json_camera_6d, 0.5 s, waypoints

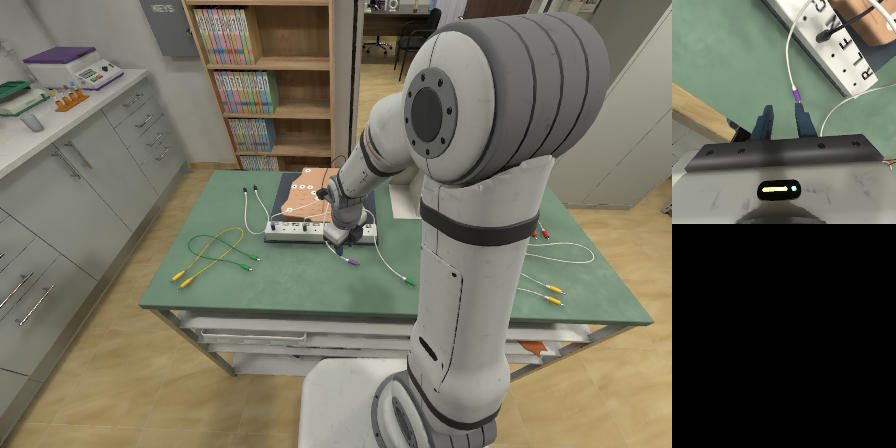R 23 64 725, -1 61 80, 69 -57 44, 30. Base. Head 0 48. Camera 690, 0 -67 -74
{"arm": {"position": [0.023, 0.064, 0.725], "rotation": [-0.725, -0.550, 0.415, 0.689, -0.574, 0.442], "gripper": 0.030}, "base": [0.000, 0.000, 0.000], "head": [-0.001, 0.838]}

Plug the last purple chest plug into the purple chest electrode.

{"arm": {"position": [0.048, 0.083, 0.776], "rotation": [-0.857, -0.380, 0.347, 0.515, -0.637, 0.574], "gripper": 0.030}, "base": [0.000, 0.000, 0.000], "head": [-0.002, 0.838]}
